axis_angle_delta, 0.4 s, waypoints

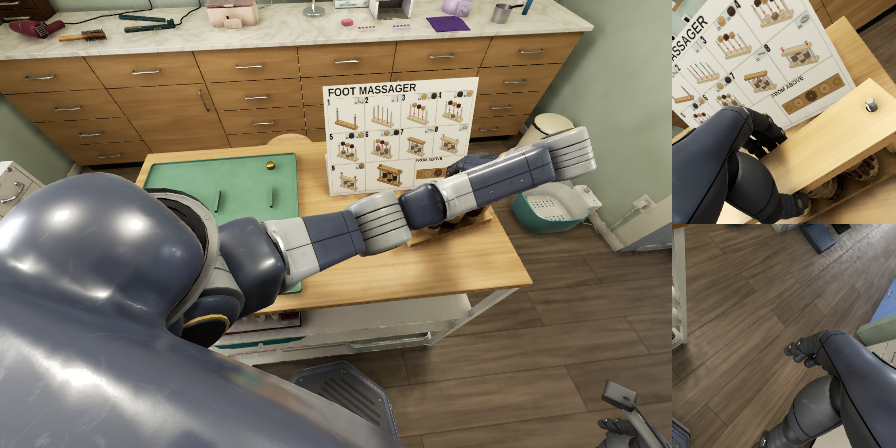R 276 -330 938, -17 12 -98, 80 -56 -21, 96, tips 15 -12 123, 21 106 124, 4 106 125, -13 107 122, -28 104 102. L 624 12 1009, -3 3 -100, -61 -79 0, 51, tips 16 -12 124, 21 -78 125, 4 -78 125, -13 -79 122, -28 -73 109. Base. Head 33 56. Camera 93 38 1496, 47 31 -83, 55 -83 0

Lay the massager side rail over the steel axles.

right position: 0.0 0.0 0.0
left position: -0.1 0.0 -0.3; gripper: 5.6; thumb: 0.0 0.4 0.0; index: 0.0 -0.4 0.0; middle: 0.0 -0.3 0.0; ring: 0.0 -0.3 0.0; little: 0.0 -0.3 0.0
base: 0.0 0.0 0.0
head: -0.1 0.0
